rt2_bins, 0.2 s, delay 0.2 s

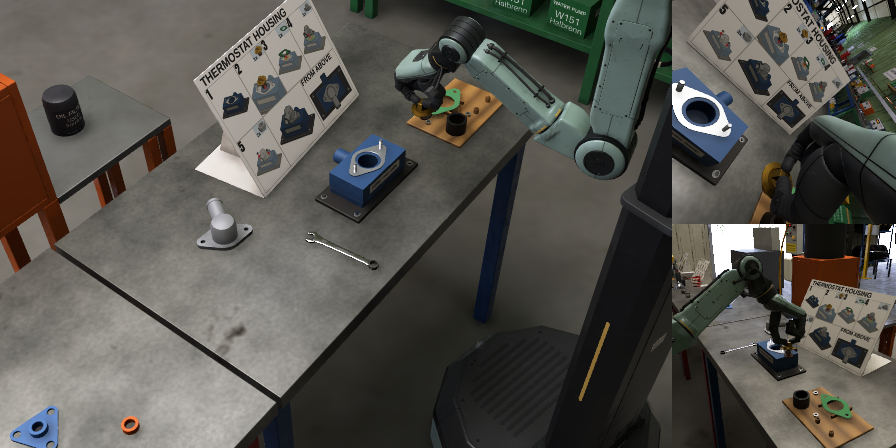R 457 78 144, -2 -28 -96, 99 14 -6, 0, tips 22 41 128, 25 67 131, 8 54 76, -14 52 67. Camera -530 1148 1276, 53 -44 -72, -65 -76 -1

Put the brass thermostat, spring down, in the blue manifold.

0 129 158 128 144 127 131 254 128 128 128 128 128 128 128 128 128 128 128 128
